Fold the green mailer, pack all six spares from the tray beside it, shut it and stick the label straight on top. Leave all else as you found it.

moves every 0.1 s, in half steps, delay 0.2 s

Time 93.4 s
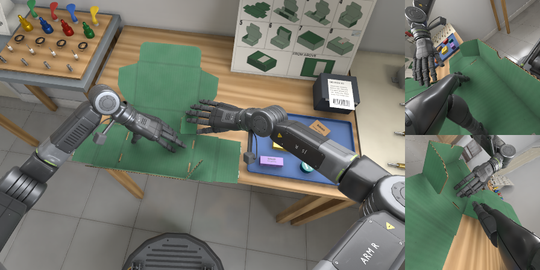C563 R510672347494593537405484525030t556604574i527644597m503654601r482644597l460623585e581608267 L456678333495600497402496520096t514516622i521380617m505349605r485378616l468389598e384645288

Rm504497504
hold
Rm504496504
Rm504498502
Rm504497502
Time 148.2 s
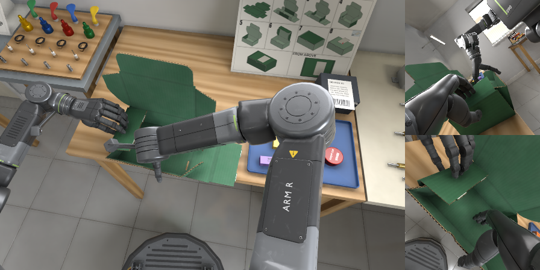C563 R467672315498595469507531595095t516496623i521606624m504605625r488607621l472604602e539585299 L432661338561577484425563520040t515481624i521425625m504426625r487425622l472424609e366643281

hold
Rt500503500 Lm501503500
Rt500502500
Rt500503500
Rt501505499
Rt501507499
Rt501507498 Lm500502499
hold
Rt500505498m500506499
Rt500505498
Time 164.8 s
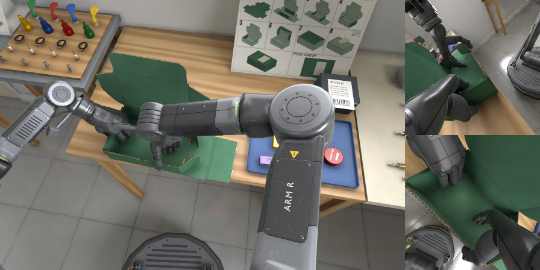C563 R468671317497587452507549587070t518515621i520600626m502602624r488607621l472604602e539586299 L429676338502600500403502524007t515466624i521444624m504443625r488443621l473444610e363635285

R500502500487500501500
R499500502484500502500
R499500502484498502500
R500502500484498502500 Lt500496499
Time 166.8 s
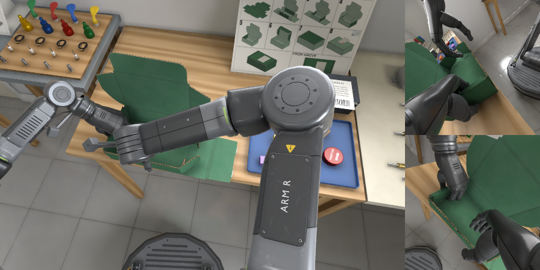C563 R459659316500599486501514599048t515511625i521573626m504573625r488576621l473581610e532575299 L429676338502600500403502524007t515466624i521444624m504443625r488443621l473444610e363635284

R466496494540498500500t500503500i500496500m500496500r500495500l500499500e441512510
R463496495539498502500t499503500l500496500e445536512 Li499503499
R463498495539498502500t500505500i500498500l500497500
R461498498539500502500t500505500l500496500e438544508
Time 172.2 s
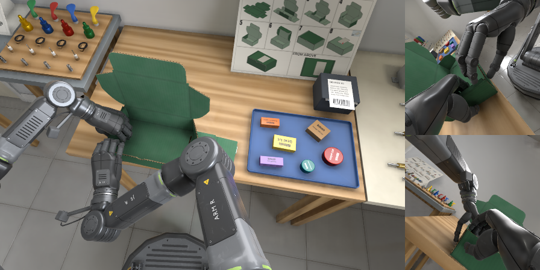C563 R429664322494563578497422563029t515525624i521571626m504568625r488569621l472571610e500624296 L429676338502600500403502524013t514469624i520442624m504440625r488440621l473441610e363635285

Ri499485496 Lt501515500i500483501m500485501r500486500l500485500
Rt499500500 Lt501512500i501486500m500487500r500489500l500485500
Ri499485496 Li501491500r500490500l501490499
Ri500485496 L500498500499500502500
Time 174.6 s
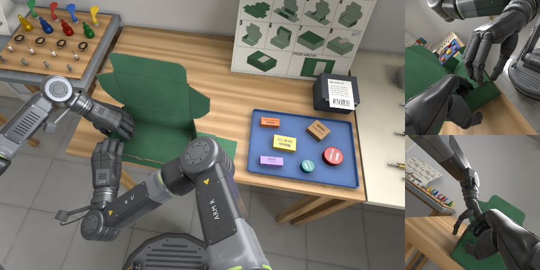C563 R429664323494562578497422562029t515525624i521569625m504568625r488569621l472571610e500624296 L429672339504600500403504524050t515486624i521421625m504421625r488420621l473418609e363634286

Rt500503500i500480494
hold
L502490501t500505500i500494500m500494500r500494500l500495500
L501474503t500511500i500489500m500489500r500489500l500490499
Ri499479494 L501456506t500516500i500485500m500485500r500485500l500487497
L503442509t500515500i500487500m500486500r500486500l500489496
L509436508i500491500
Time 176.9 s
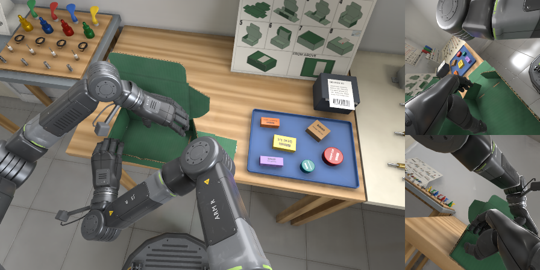C563 R429664323493562578497422562029t515525624i521569626m504568625r488569621l472571610e500624296 L475652334504599516403500524090t515506624i521401625m504401625r488401622l472400605e389629299

L558542492506500499500
L537550495506500499500
L518554498
L507550500
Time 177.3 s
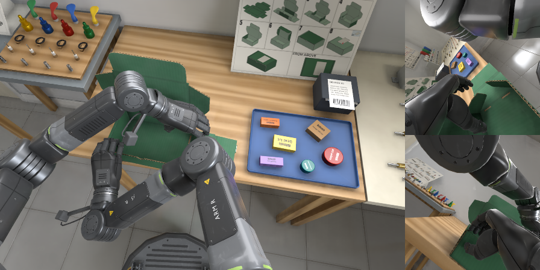C563 R429664323493562578497422562028t514525624i519568625m504568625r488569621l472571610e500624296 L487659332504598519403499524090t515506624i521401625m504401625r488401622l472400605e397632299

L504540500
Rt501505499i501478493 L503526499
L500512500
hold
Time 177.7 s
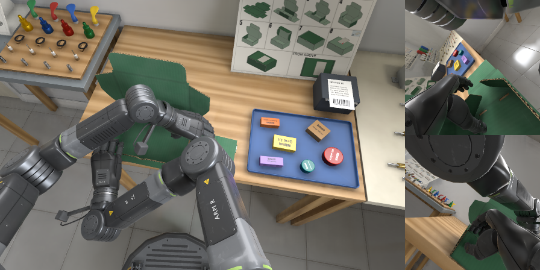C563 R428664323493562578497422562028t514525624i519568625m504568625r488569621l472571610e500624296 L489668332505598520403500524090t515506624i521401625m504401625r488401622l472400605e397636297

hold
hold
hold
Ri501478493
L500498500
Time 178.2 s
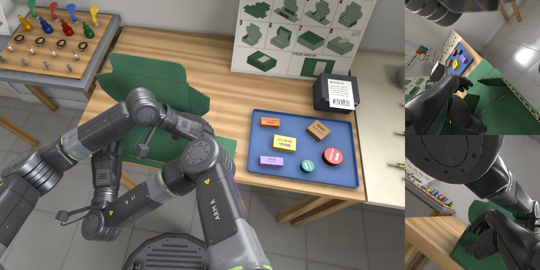C563 R429664323493562578497422562028t515525624i520568625m504568625r488569621l472571610e500624296 L489669332505598520403500524090t515506624i521401625m504401625r488401622l472400605e397637296

hold
hold
hold
L497498501t500494500i500505500m500505500r500505500l500501501
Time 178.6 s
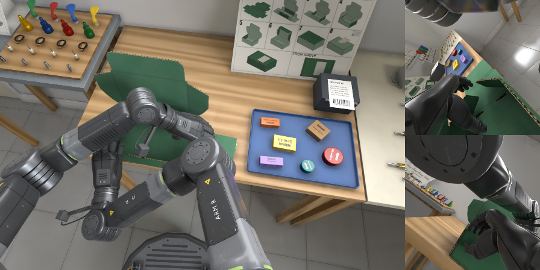C563 R429664323493562578498422562028t516525624i523568625m504568625r488569621l472571610e501624296 L489669332505598520403500524090t515506624i521401625m504401625r488401622l472400605e397636296

L496500502
Rt498505499 L495500504500498500500t500494500i500504500m500505500r500505500l500502501
L492500505t500494500i500504500m500505500r500505500l500505502
Ri497478492 L491500506500498500500t500494500i500505500m500505500r500505500l500505502
L492500505500498500500t500494500m500505500r500505500l500505502
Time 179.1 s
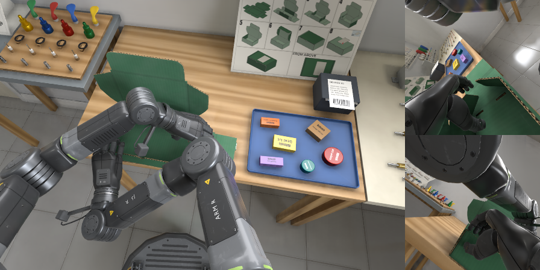C563 R429664323493562578498422562028t516525624i523568625m504568625r488569621l472571610e500624296 L488669332504598520403500523078t515499624i521406626m504407625r488406622l473403606e396636296

L495500504t500495500i500504500m500505500r500505500l499506501
Rt498505500 L496498502t500495500i500505500m500505500r500505500l499504500
Rt499505500 Lt500495500m500505500r500505500l500503500
Lt500495500i500505500m500505500r500505500l500499499
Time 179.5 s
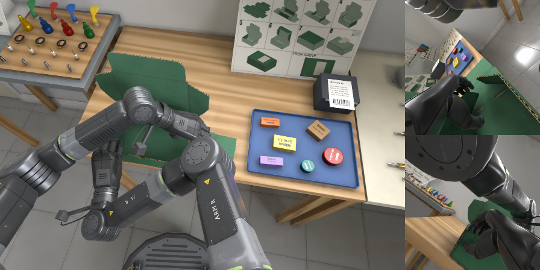C563 R429664323493562578497422562028t515525624i521568625m504568625r488569621l472571610e500624296 L487669333504598520402500522064t515492624i521412625m504413625r488413622l473414610e396636296

Lt500496500i500505500m500505500r500505500l499497498
Ri499479493 L500500500t500496500i500505500m500505500r500505500l499496498
Lt500496500i500505500m500505500r500505500l499492498
Rt500504499 Lt500496500i500505500m500505500r500505500
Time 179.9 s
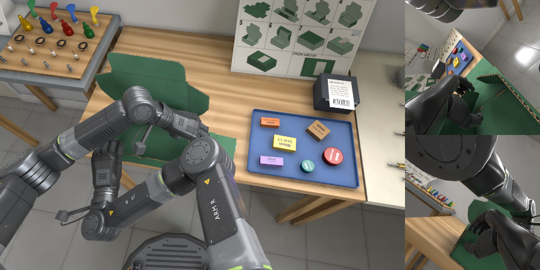C563 R429664323493562578497422562027t514526625i521568625m504568625r488569621l472571610e500624296 L487669333504598520402500522052t515486624i521418625m504420625r488419622l474418611e395636296

L501500498503498499500t500496500i500505500m500505500r500505500
Rt500503499 L499502497506498499500t500496500i500505500m500505500r500505500
L500504496508500498500t500496500i500499500m500505500r500505500
Rt500503499 L499506494509500497500t500497500i500498500m500505500r500505500
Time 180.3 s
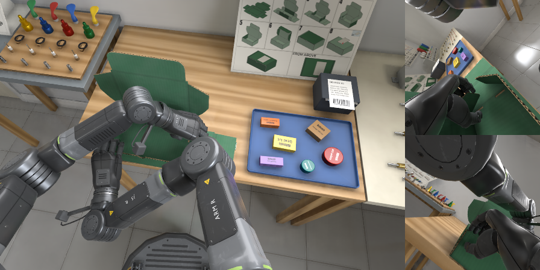C563 R429664323493562578497422562027t514526625i521568625m504568625r488569621l472571610e500624296 L487669333504598522402500522042t515482624i521424626m504426625r488426622l473410609e395637296

L499506494511500498500t500497500m500505500r500505500
Rt501502499 L499506494511500498500t500497500m500505500r500505500
L500504496t500497500m500505500r500505500
L499504497506500499500t500497500m500505500r500505500
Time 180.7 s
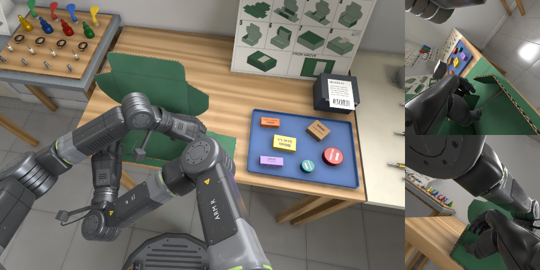C563 R429664323493562578497422562027t514526624i521568625m504568625r488569621l472571610e500624296 L486670333506596528402500521035t515478624i521423626m504432625r488432622l473410609e393639294

Lt500497500m500505500r500505500
Lt500497500m500505500r500505500
Rt500501500 Lt500496500m500505500r500505500
Lm500505500r500505500
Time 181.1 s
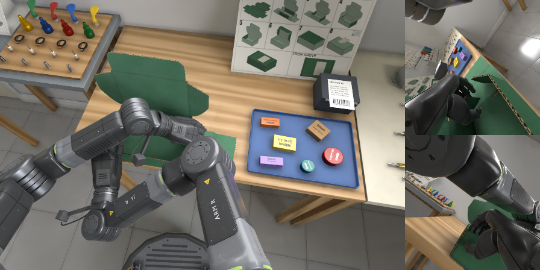C563 R429664323493562578497422562026t515527624i521568625m504568625r488569621l472571610e500624296 L486671332507595531402500521029t515474624i521423626m504438625r488438622l473410609e392640294

Lt500496500m500505500r500505500
Rt501500500 Lt499496500m500505500r500505500
Ri500480494 Lm500506500r500505500
Lt500497500
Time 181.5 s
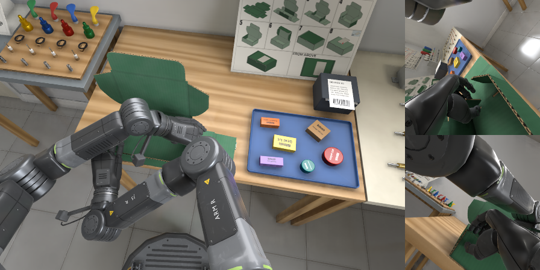C563 R429664323493562578497422562027t515526624i521568625m504568625r488569621l472571610e500624296 L486671332507595531402500521021t516470624i521423626m504444626r488444622l472410609e392640294

Ri499480494 Lt500496500
hold
Rt499500500 Lt500496500
Ri499481494 Lt500498500i500502500m500499498r500501498
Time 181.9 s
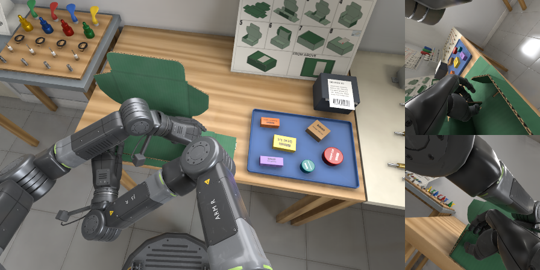C563 R429664323493562578497422562027t516526624i521567625m504568625r488569621l472571610e500624296 L486671332507595531402500521015t515466624i521423626m504449626r488449622l472410609e392640294

Ri500481494 Lt503479493i500507501m501500498r500502497
Lt505469487i501511499m501500498
Ri500482494 Lt505469485i501512498m501503496r501504497
Lt505470483i500513497m501509494r501508495
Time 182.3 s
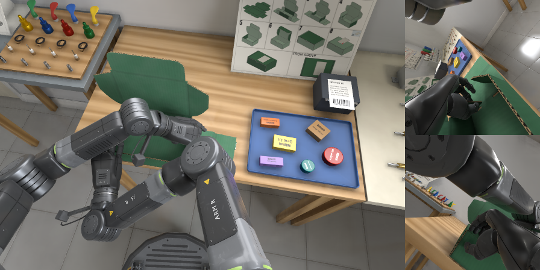C563 R429664323493562578497422562027t515526624i521567625m504568625r488569621l472571610e500624296 L486671332507595531402500522007t516459623i521427626m504446625r488447621l472410609e392640294

Rt500500501 Lt505471482i499511498m500512494r502512493
Lt504471482i499510498r502514493
Li499510498r502513493
hold
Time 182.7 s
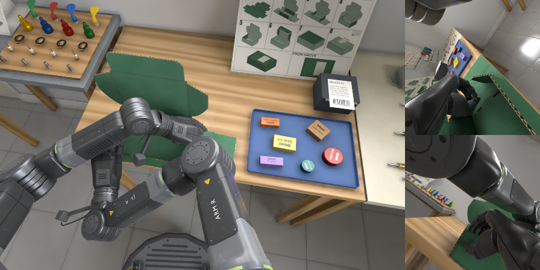C563 R429664323493562578497422562027t515526625i521567625m504568625r488569621l472571610e500624296 L487671333507595532403500522000t517452621i522438624m505442625r488445620l472410609e392639294

Rt499499500i499483495
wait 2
L497500498503498499500
Rt499500499 L497502498
L496506495506498499500
Ri499484495 L494506494508498498500
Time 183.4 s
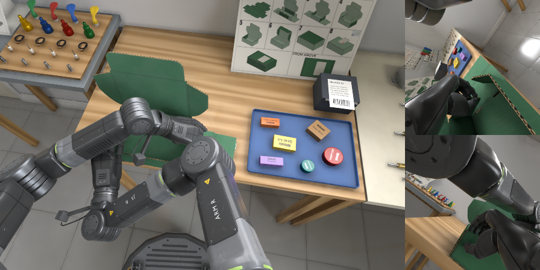C563 R429664323493562578497422562028t515525625i521567625m504568625r488569621l472571610e500624296 L487671332507594532403500523000t517452622i522439625m504442625r489445620l472410609e392640294

L494508494511498498500
L494508494511498498500
Ri500484495 L495508497508498498500
L497506498506498499500
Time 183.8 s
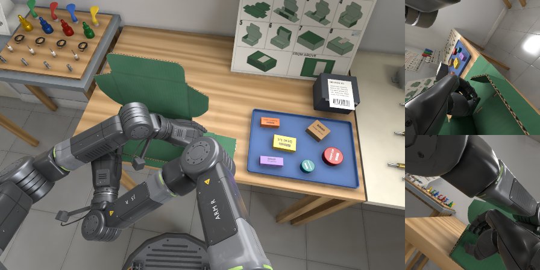C563 R429664323493562578497422562028t515525624i520567625m504568625r488569621l472571610e500624296 L487672332509592537403500523000t517452622i522439625m504442625r489445620l472410609e390641292

L496506500
Ri499485495 Lt499496497r500511494
Ri499485495 Lt499494495r500514493
Lt500490493
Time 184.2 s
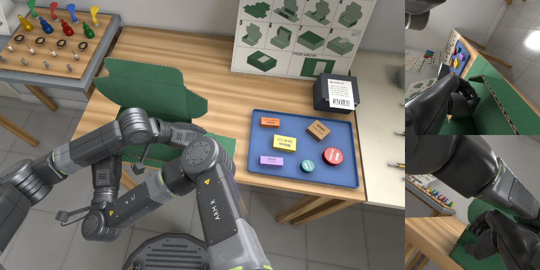C563 R429664323493562578497422562028t515525624i521567625m504568625r488569621l472571610e500624296 L487672331510591540403500523000t517452622i522439625m504442625r489445620l472410609e389642291

Rt500501501 Lt502482490r503513492
Lt504474487i500506498r504513492
L498500499i499507498
Ri500485496e506516494 L499502494500500500500
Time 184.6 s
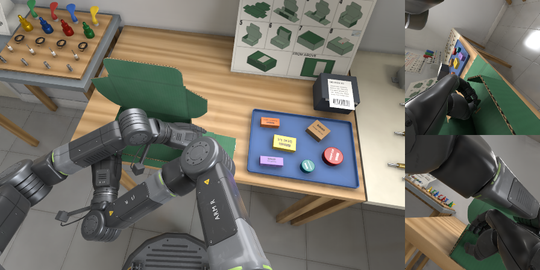C563 R429664323493562578497422562028t515525624i521568625m504568625r488569621l472571610e500624296 L486673331509591540403500523000t516457622i521444624m504446624r488448619l471410609e389642291

R502512501497502498500 L498502489500502500500
Re508526491 L496502483500504500500
R502512501497504498500t499500499i499485496 L497502479500506500500
Re508524491 L498502477500508500500
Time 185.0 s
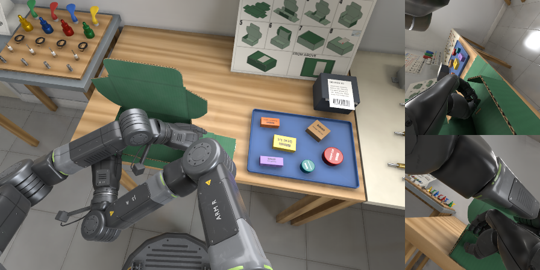C563 R429664322493562578497422562028t515525625i522568625m504568625r488569621l472571610e501626295 L487673331510591540403500524000t516456622i521443625m504445624r486449619l470410609e389642291

R502510501498504496500e507522490 L497500479500508500500
Ri498485496 L496500481500508500500
Re507520490 L496500483
R503510502497502498500t498501500 L497500486500502500500
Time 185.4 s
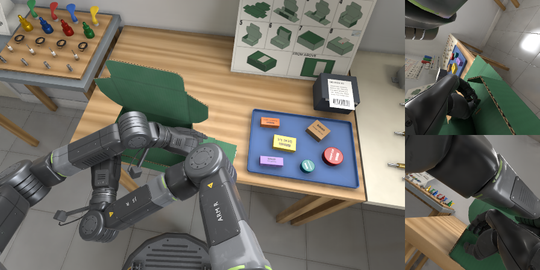C563 R428664322495562578498422562028t516525624i522568625m504568625r488569621l472571610e502630293 L487673326512591539405499531000t516456622i521443625m504445624r486449619l470410609e388642291

Rt498502500e508520491 L498500492500502500500
hold
hold
hold
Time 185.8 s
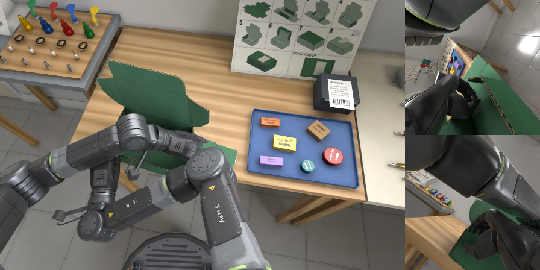C563 R428664322495563578499422563029t515524624i520568625m504568625r488569621l472571610e503633292 L487673324513591539406499534000t516456622i521443625m504445624r486449619l470410609e387642291

Lt500496499i500504499m500504498r501503498l501500500
Rt498503500i500486497 Lt500501500i500501500m500501500r500501500l501500500
Li500499500m500499500r500499500l500499500
Lt500500499i500498500m500498500r500498500l501498499
R505510503i501486496 Lt500500499i500497500m500497500r500498499l501497499
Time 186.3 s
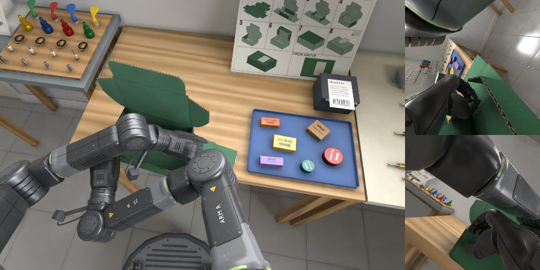C563 R428664322496563578499422563028t515525625i520568626m504568625r488569621l472571610e503633292 L486673324513591539406499534000t515459623i521443625m504445624r486448620l469411609e387642291

Lt500502500i500496500m500497500r500498499l501497499
Rt497503499i500486496 L500500500t500512501i500491500m500490500r499488501l501495498
Lt500517502i500487501m500486501r500484502l501491496
Lt500515502r500489502
